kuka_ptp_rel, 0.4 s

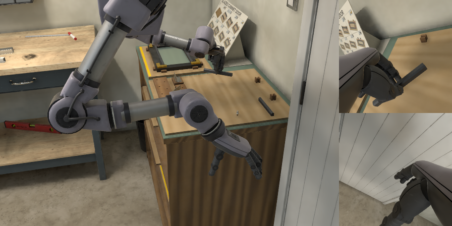R joints -42 14 136 0 -58 9, 257 -318 173, -1 -9 -100, 100 5 -2, 96, tips 15 -12 123, 26 105 124, 5 106 125, -16 106 122, -40 102 103. L joints -27 32 103 -8 -61 78, 310 507 98, 0 -1 -100, -57 -82 0, 6, tips 15 -36 124, 21 -58 125, 5 -57 125, -12 -42 56, -28 -40 51. Torso joints 678. Base. Camera 105 -1136 843, -2 86 -51, 100 -1 -4

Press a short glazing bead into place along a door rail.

R: PTP_REL {A1 -0.02, A2 0.07, A3 0.00, A4 0.00, A5 0.01, A6 0.06}
L: PTP_REL {A1 -8.52, A2 13.19, A3 -3.65, A4 7.74, A5 -0.14, A6 23.07}
L: GRIP(0.0)
